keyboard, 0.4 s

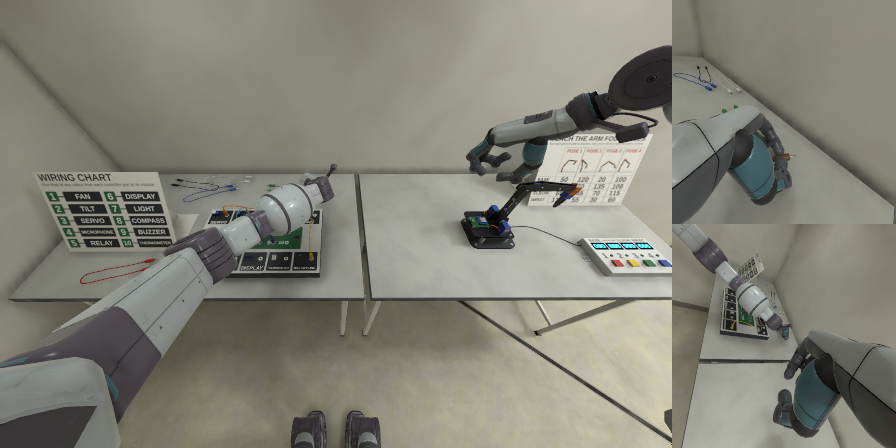R 370 348 429, 0 100 1, -82 0 57, 9, tips 24 37 133, 26 79 136, 9 54 93. L -79 706 812, 31 75 59, 88 1 -48, 0, tips 25 -51 132, 26 -77 134, 8 -55 81. Base. Head 0 51. Camera 740, 0 78 63, 100 0 0

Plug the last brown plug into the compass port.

L> r8 middle 0 -1 -2
